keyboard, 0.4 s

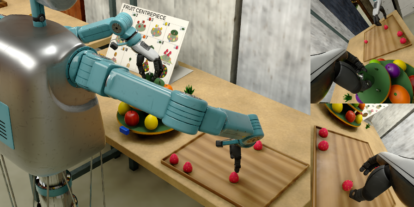R 243 950 1235, 1 100 0, 2 0 100, 56, tips 15 11 124, 21 82 125, 4 82 125. L -36 820 1595, 1 100 0, -96 1 28, 22, tips 15 -27 124, 21 -64 125, 4 -65 125. Base. Camera 1897, -1 51 86, 100 2 0

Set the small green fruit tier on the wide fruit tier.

L> z6 thumb 0 11 1 index 0 -8 1 middle 0 -6 1
